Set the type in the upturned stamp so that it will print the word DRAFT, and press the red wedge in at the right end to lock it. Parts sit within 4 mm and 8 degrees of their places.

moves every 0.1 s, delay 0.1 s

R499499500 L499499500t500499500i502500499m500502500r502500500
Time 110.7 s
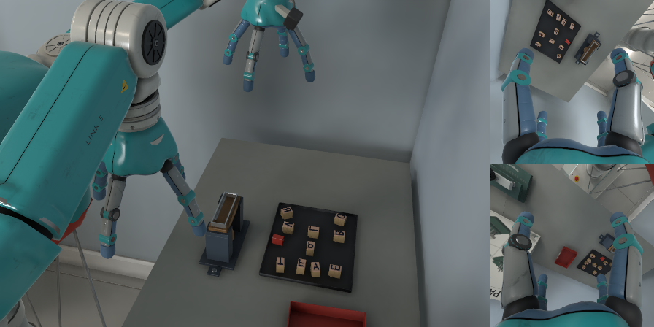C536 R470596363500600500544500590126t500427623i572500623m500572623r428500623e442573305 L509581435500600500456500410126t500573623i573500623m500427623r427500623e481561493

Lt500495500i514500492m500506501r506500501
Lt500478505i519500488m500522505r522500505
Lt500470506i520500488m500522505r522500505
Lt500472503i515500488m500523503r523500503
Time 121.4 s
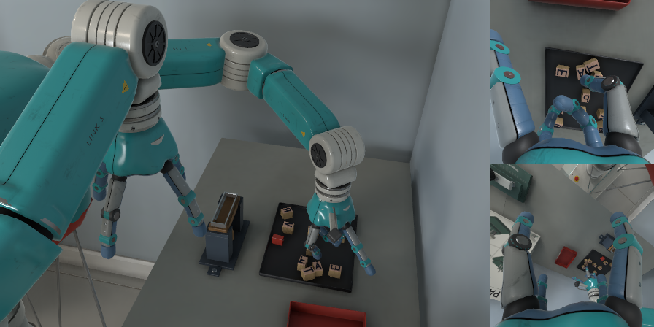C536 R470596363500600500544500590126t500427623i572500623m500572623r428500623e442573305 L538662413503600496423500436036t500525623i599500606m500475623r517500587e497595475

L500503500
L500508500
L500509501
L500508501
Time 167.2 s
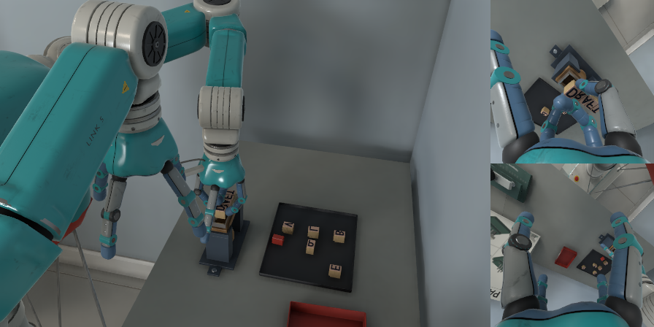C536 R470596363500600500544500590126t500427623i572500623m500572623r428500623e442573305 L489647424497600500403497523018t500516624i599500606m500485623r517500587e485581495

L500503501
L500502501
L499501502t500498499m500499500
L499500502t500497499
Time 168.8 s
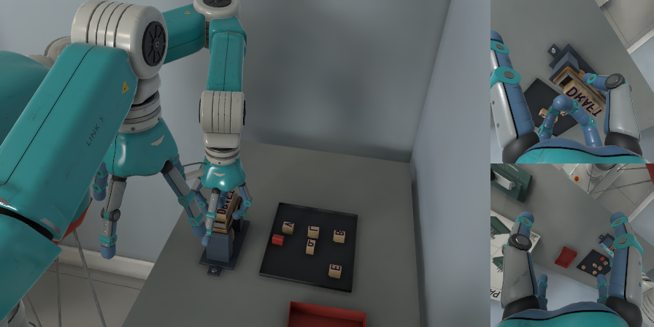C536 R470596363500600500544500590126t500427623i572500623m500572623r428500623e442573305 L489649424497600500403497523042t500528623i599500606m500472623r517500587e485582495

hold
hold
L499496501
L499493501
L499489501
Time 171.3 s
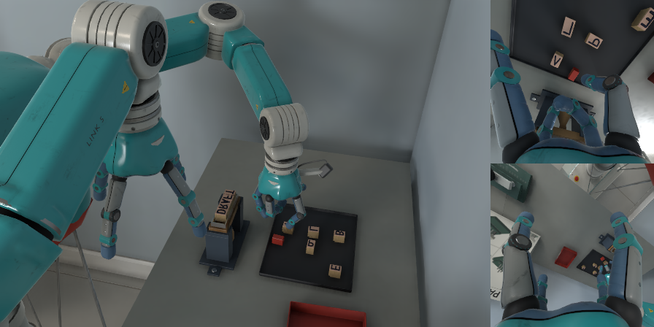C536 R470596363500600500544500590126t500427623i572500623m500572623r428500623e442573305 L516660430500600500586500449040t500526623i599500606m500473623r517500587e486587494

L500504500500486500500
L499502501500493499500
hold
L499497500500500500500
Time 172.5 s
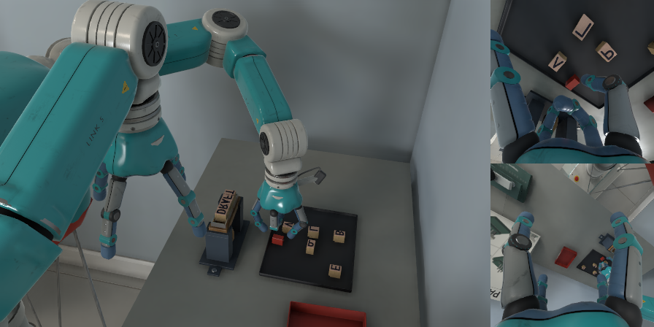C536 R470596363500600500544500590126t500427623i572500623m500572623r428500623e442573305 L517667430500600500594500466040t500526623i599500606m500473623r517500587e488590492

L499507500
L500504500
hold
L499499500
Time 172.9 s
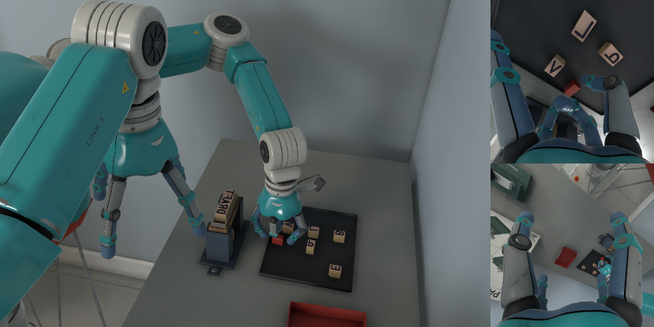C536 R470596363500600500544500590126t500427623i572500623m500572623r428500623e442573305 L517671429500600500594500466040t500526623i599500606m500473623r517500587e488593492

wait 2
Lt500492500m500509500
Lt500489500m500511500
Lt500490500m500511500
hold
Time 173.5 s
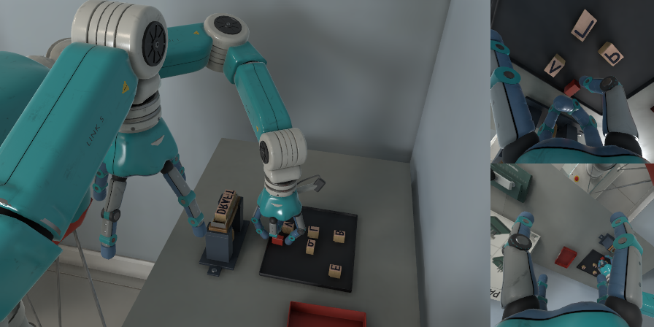C536 R470596363500600500544500590126t500427623i572500623m500572623r428500623e442573305 L516671429500600500594500466028t500520623i599500606m500479623r517500587e488593492

hold
Lt500498500m500504499
Lt500496499m500506498
Lt500495499m500507498
Lt500495498m500508497
Lt500494497m500509496
Lm500510495
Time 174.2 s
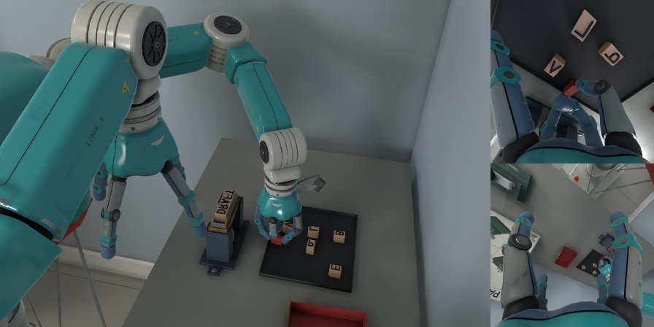C536 R470596363500600500544500590126t500427623i572500623m500572623r428500623e442573305 L517671429500600500594500466018t500515624i599500606m500484624r517500587e488593492

hold
hold
L499494500
L499488500
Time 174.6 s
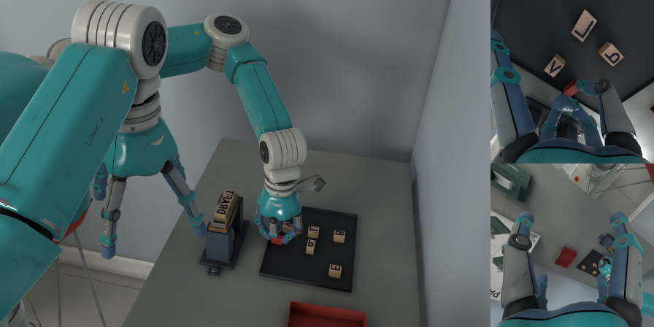C536 R470596363500600500544500590126t500427623i572500623m500572623r428500623e442573305 L516671429500600500594500466018t500515623i599500606m500484624r517500587e488593492

L499479501
L496471501
L490462497500499501500
L482457492501498502500
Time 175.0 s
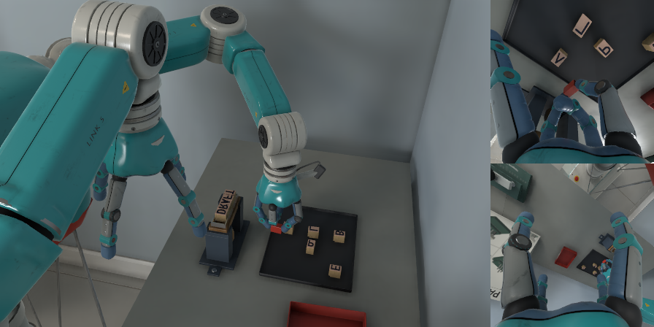C536 R470596364500600500544500590126t500427623i572500623m500572623r428500623e442573305 L515661429500600500594500466018t500515623i599500606m500484624r517500587e487589493

L474458490502497503500
L468462488502496504500
L462471487502495504500
L460481487502494505500e505493492
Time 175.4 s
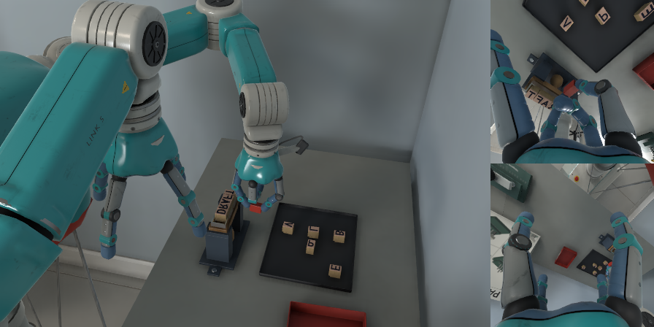C536 R470596363500600500544500590126t500427623i572500623m500572623r428500623e442573305 L503644425495600502596505471018t500515623i599500606m500484623r517500587e487582493

L465491489502495505500e506498492
L473500492502496504500e506502492
L484505496
L493505499501499501500
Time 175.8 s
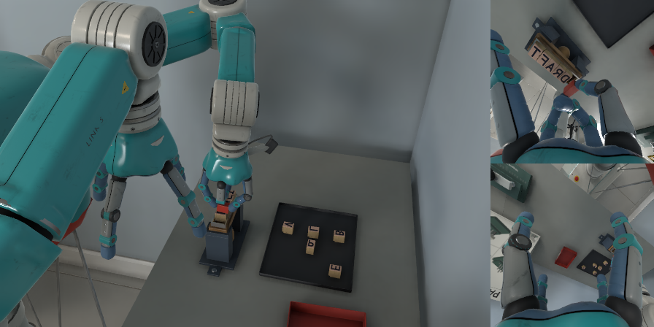C536 R470596363500600500544500590126t500427623i572500623m500572623r428500623e442573305 L489642420489599505597512478018t500515623i599500606m500484623r517500587e489581490

L497503500
L498500501500499501500
hold
L500498500
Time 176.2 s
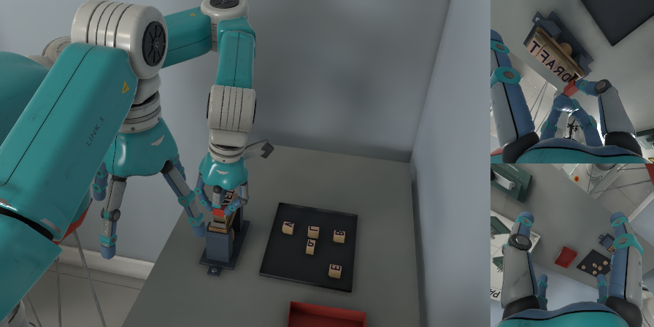C536 R470596363500600500544500590126t500427623i572500623m500572623r428500623e442573305 L488644420488599505597513479018t500515623i599500606m500484623r517500587e489582489

hold
L499500499501502499500
L498502499502503498500
L498503500
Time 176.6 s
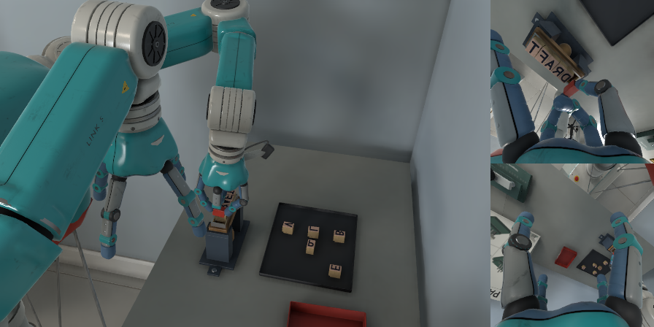C536 R470596364500600500544500590126t500427623i572500623m500572623r428500623e442573305 L488644420489599506597512478018t500515623i599500606m500484623r517500587e490582489

L498504501
L499504502501500500500
L500503502
L500502501
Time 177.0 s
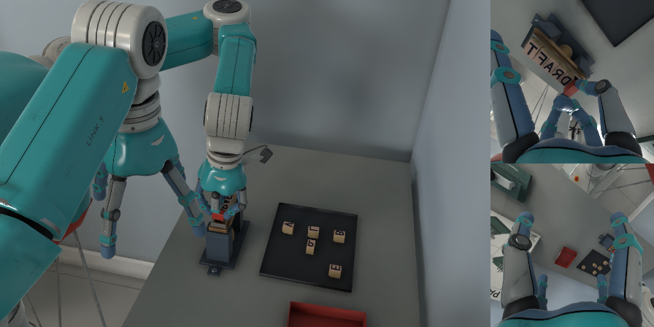C536 R470596364500600500544500590126t500427623i572500623m500572623r428500623e442573305 L488646420490599508597512477018t500515623i599500606m500484623r517500587e491583488

L500502501
L500501500499500499500
L500500500499500498500
L499501500499500495500
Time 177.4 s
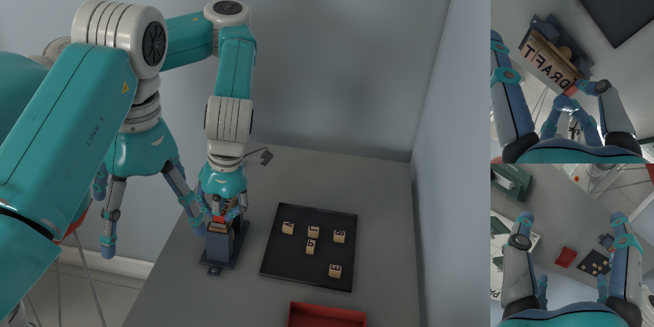C536 R470596363500600500544500590126t500427623i572500623m500572623r428500623e442573305 L488648420491599507597511477018t500515623i599500606m500484623r517500587e490584488

L498502501498500493500
L497501501498500492500
L497501501498500492500
L498501500
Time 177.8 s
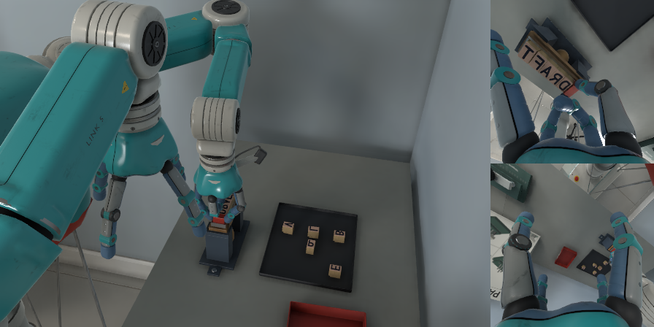C536 R470596364500600500544500590126t500427623i572500623m500572623r428500623e442573305 L488649421501600505597500477018t500515623i599500606m500484624r517500587e490584489

hold
hold
Lt500508500m500492500
Lt500517499m500491499
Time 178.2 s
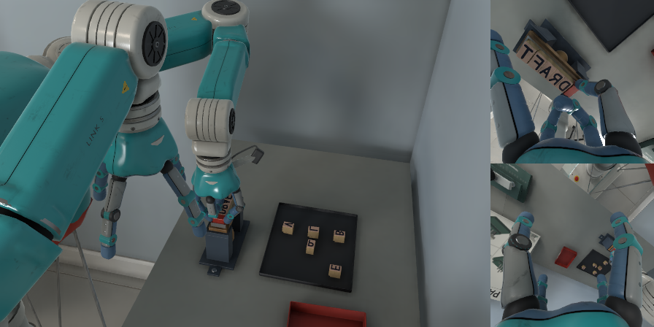C536 R470596363500600500544500590126t500427623i572500623m500572623r428500623e442573305 L488650421503600504597498477018t500515623i599500606m500484623r517500587e489584490

Lt500514497m500491499
Lt500510499m500492500
Lt500499501m500497501
Lt500496502
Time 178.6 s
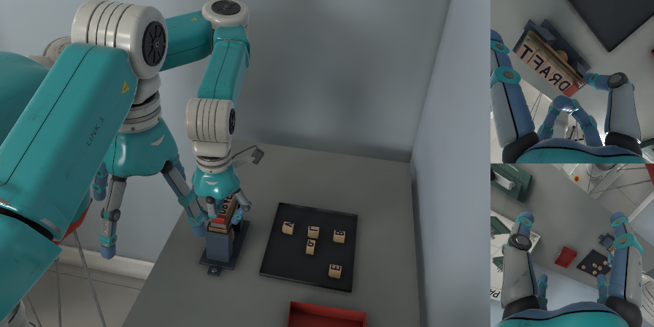C536 R470596363500600500544500590126t500427623i572500623m500572623r428500623e442573305 L488650421503600504597498477043t500531622i599500606m500475623r517500587e489585490

Lt500495501
Lm500501500
Lt500498500
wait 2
L500493502498500502500
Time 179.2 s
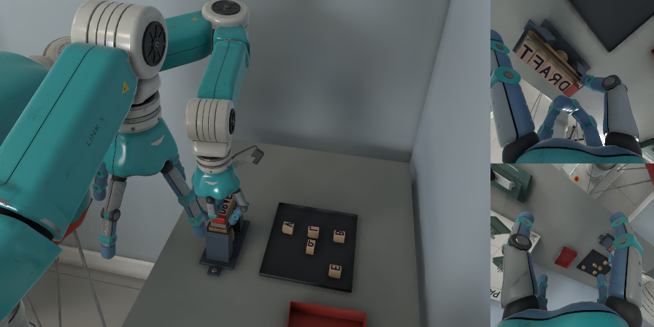C536 R470596363500600500544500590126t500427623i572500623m500572623r428500623e442573305 L488650421503600504597498477037t500525623i599500606m500475623r517500587e489585490

L500489503496500503500
L499489503496500502500
L499490501
hold
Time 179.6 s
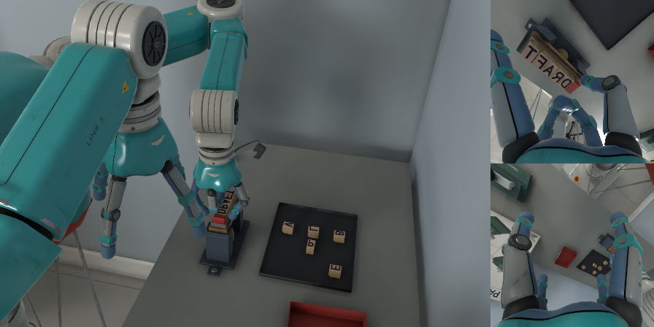C536 R470596364500600500544500590126t500427623i572500623m500572623r428500623e442573305 L488647421500600500597500477037t500525623i599500606m500475623r517500587e487582493

hold
hold
Lt500492500m500509500
Lt500485501m500509501
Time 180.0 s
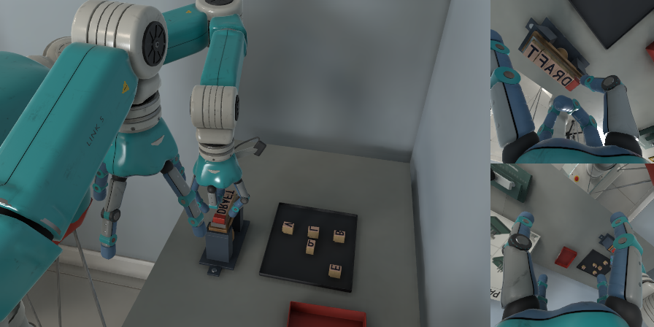C536 R470596364500600500544500590126t500427623i572500623m500572623r428500623e442573305 L488646421500600500597500477036t500525623i599500606m500475623r517500587e487581493

Lt500484500m500509501
Lt500489499m500509500
Lt500494499m500511499
hold
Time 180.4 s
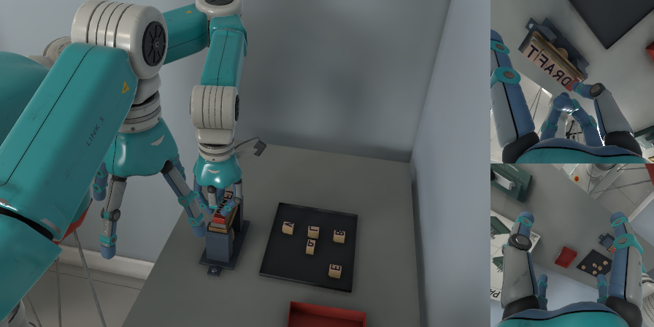C536 R470596363500600500544500590126t500427623i572500623m500572623r428500623e442573305 L488646421500600500597500477009t500508623i599500606m500486624r517500587e487581493

hold
hold
hold
hold
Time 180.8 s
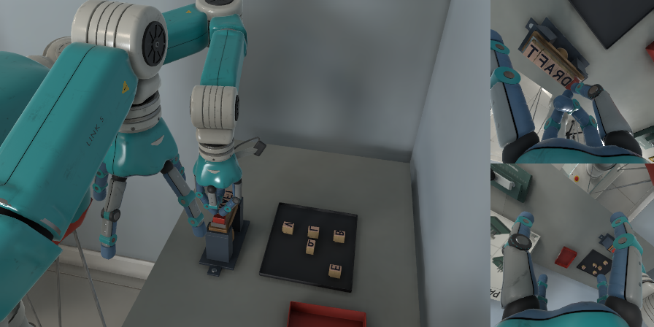C536 R470596363500600500544500590126t500427623i572500623m500572623r428500623e442573305 L488646421500600500597500477000t500507623i599500606m500493623r517500587e487581493

Lt500499499
Lt500498499
Lt500498498
L499500500
L498502501
L498503501t500499499
L499503501
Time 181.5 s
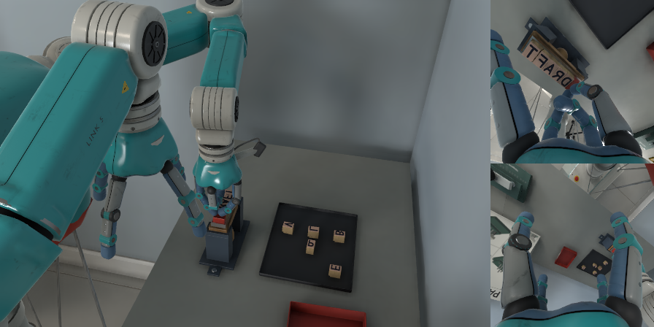C536 R470596363500600500544500590126t500427623i572500623m500572623r428500623e442573305 L488646421500600500597500477000t500505621i599500606m500493623r517500587e487582493

L500502500
L500502500
L500503500m500501500
L500504500
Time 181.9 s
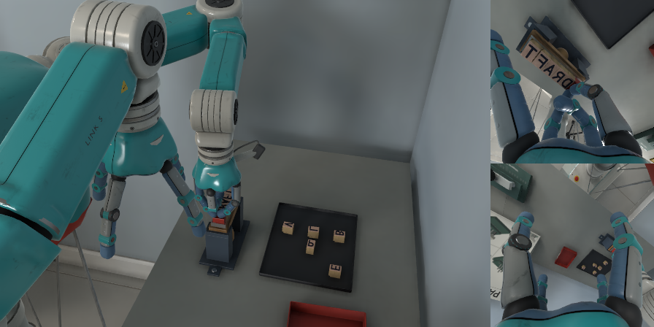C536 R470596364500600500544500590126t500427623i572500623m500572623r428500623e442573305 L488647421500600500597500477000t500505621i599500606m500493623r517500587e487582493

Lt500499500
Lm500498502
L501499500t500499500m500497503
Lm500495504
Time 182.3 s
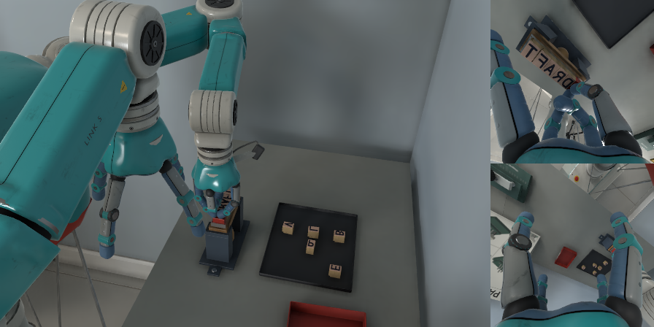C536 R470596364500600500544500590126t500427623i572500623m500572623r428500623e442573305 L487648421500600500597500477000t500505622i599500606m500495622r517500587e487582493

Lm500495503
hold
Lm500494502
hold
L500499500t500518501i446500521m500478499r467500533
L500495500t500528502i436500517m500466497r452500536
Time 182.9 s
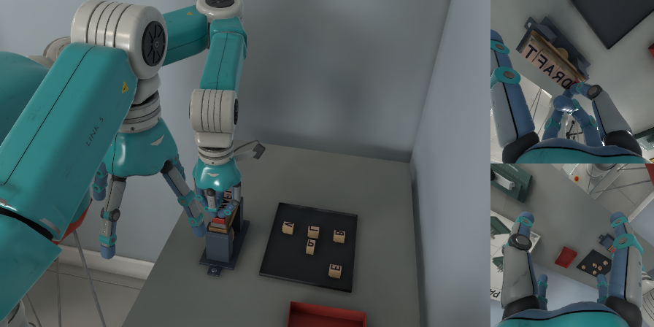C536 R470596363500600500544500590126t500427623i572500623m500572623r428500623e442573305 L488647421500600500597500477000t500505622i599500606m500493623r517500587e487582493

L501486500t500532501i451500510m500456494r445500529
L502476498t500522500i475500498m500475499
L506467497i495500498m500491501
L511460496t500505499i500500499m500502503
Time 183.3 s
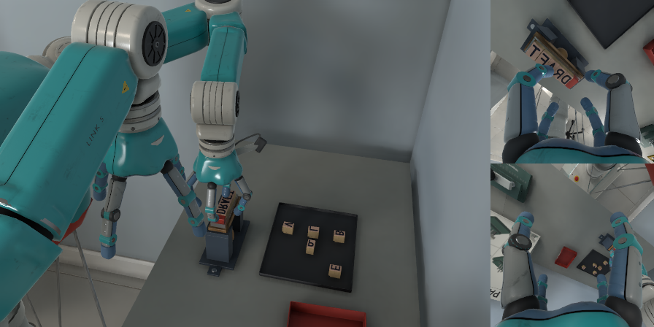C536 R470596364500600500544500590126t500427623i572500623m500572623r428500623e442573305 L488642421500600500597500477068t500537624i542500624m500456620r467500623e487580493

L517458494m500504502
L521461493i501500500
L522467492
L520474492501500500500m500501500
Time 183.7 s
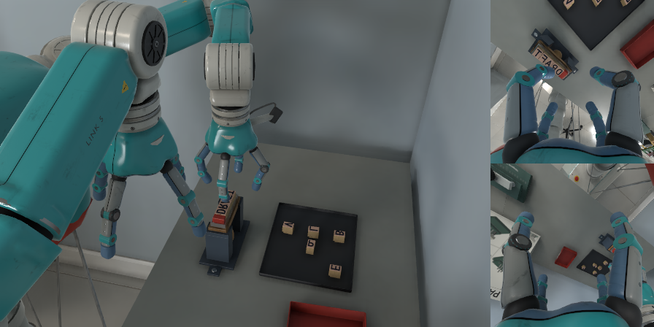C536 R470596363500600500544500590126t500427623i572500623m500572623r428500623e442573305 L496625418500600500597500477071t500542623i541500623m500457623r459500623e487574491

L516482494
L510488496
L505492499
hold
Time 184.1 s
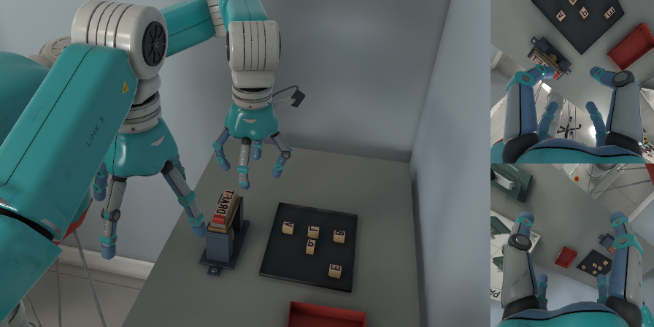C536 R470596363500600500544500590126t500427623i572500623m500572623r428500623e442573305 L503617416500600501597500477070t500542623i542500623m500458623r459500623e490573486

hold
L499499500
hold
hold
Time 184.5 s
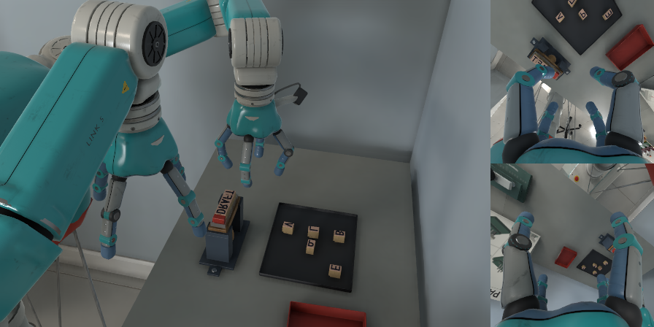C536 R470596363500600500544500590126t500427623i572500623m500572623r428500623e442573305 L503617415500600500597500477070t500542623i542500623m500458623r459500623e490573486

hold
hold
hold
hold
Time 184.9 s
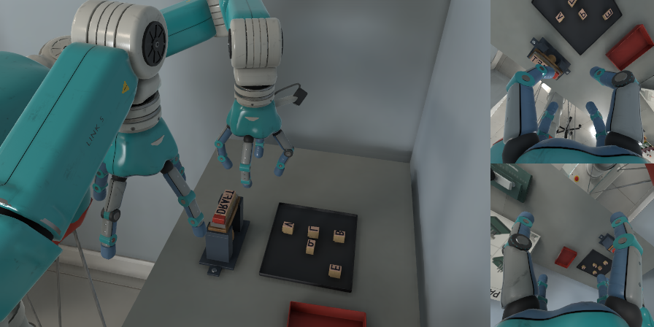C536 R470596363500600500544500590126t500427623i572500623m500572623r428500623e442573305 L503617415500600501597500477070t500542623i542500623m500458623r459500623e490573486

done
